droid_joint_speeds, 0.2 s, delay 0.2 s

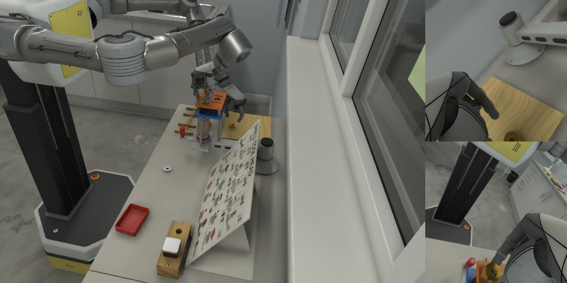R joints 89 38 -73 81 132 -91 -92, 596 -47 290, 0 2 -100, -89 45 1, 11, tips 15 31 134, 16 69 135, 8 48 68, -11 47 60. L joints 77 54 -114 98 24 -28 91, 691 201 70, 0 0 -100, -94 34 0, 28, tips 14 -20 134, 17 -81 135, 7 -47 80, -11 -44 71. Torso joints 728. Base. Camera 779 -953 816, -12 78 -61, 98 19 5

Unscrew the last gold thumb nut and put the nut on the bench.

[-0.01, 0.01, 0.01, 0.01, 0.00, 0.04, 0.07, 0.88, 0.000, -0.008, -0.002, 0.000, 0.007, 0.000, 0.000, 0.000, 0.000, 0.000, 0.000, 0.000, 0.00, 0.00, 0.00, -0.01, 0.00, 0.01, 0.00, 0.73, 0.000, 0.000, 0.000, 0.000, 0.000, 0.000, 0.000, 0.000, 0.000, 0.000, 0.000, 0.000, 0.000, 0.000, 0.000, 0.00]
